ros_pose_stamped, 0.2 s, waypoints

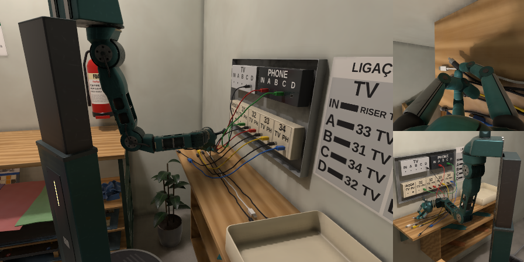R 504 -189 46, 67 19 -72, -69 -20 -69, 16, tips 0 29 105, 9 5 151, -7 4 150. Base. Camera -421 -826 493, 75 60 -30, 63 -78 1
pose: {position: {x: 0.5043, y: -0.1891, z: 0.0462}, orientation: {x: -0.742, y: 0.556, z: -0.226, w: 0.298}}
gripper: {position: 0.0158}
thumb: {thumb_x: 0.0000, thumb_y: 0.0294, thumb_z: 0.1053}
index: {index_x: 0.0093, index_y: 0.0054, index_z: 0.1514}
middle: {middle_x: -0.0073, middle_y: 0.0042, middle_z: 0.1497}
base: {forward: 0.0000, left: 0.0000, turn_left: 0.000}

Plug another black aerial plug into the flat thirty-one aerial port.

pose: {position: {x: 0.4984, y: -0.1851, z: 0.0522}, orientation: {x: -0.742, y: 0.556, z: -0.226, w: 0.299}}
gripper: {position: 0.0004}
thumb: {thumb_x: 0.0000, thumb_y: 0.0289, thumb_z: 0.1043}
index: {index_x: -0.0019, index_y: -0.0010, index_z: 0.1447}
middle: {middle_x: 0.0034, middle_y: -0.0023, middle_z: 0.1424}
base: {forward: -0.0001, left: 0.0000, turn_left: 0.000}
